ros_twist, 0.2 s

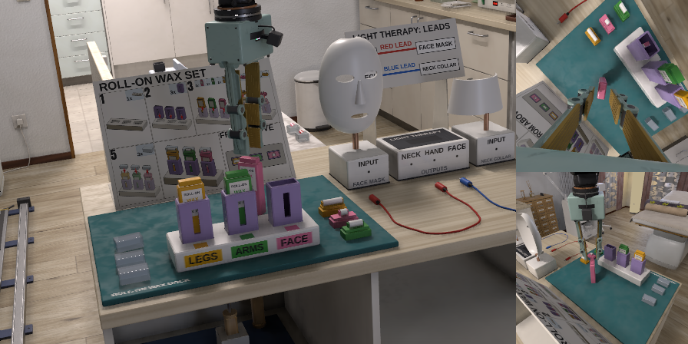R 774 -318 172, -1 -1 -100, -72 -69 2, 38. Camera 445 -1718 609, 22 92 -33, 96 -27 -8

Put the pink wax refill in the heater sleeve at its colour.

twist: {linear: {x: 0.002, y: 0.003, z: -0.011}, angular: {x: 0.00, y: 0.00, z: 0.00}}
gripper: {position: 0.038}
